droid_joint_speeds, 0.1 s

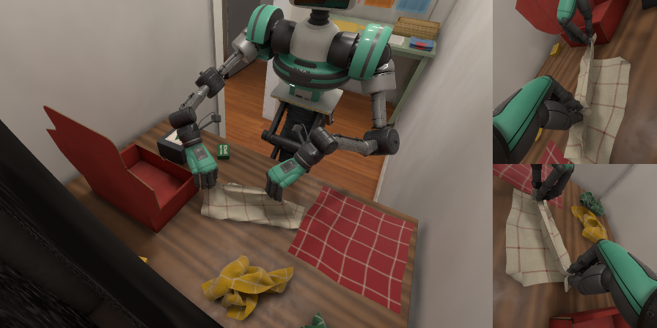R joints 58 23 -41 70 72 -69 -40, 611 -80 89, 3 7 -100, 43 90 8, 0, tips 14 41 124, 22 52 126, 4 49 124, -13 47 122, -28 49 109. L joints 33 29 -26 106 44 -74 -4, 534 112 90, 7 -4 -100, -78 62 -8, 0, tips 14 -39 125, 22 -51 126, 4 -50 126, -12 -47 122, -28 -49 109. Torso joints 259. Base. Camera 1014 267 694, -63 -34 -70, -51 86 4

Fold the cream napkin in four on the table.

[-0.08, 0.14, 0.06, 0.46, -0.05, 0.00, 0.32, 1.00, 0.000, 0.000, 0.000, 0.000, 0.000, 0.000, 0.000, 0.000, 0.000, 0.000, 0.000, 0.000, 0.000, 0.000, 0.000, -0.05, 0.14, 0.18, 0.19, 0.25, -0.03, -0.10, 1.00, 0.000, 0.000, 0.000, 0.000, 0.000, 0.000, 0.000, 0.000, 0.000, 0.000, 0.000, 0.000, 0.000, 0.000, 0.000, 0.000, 0.000, 0.000, 0.00]
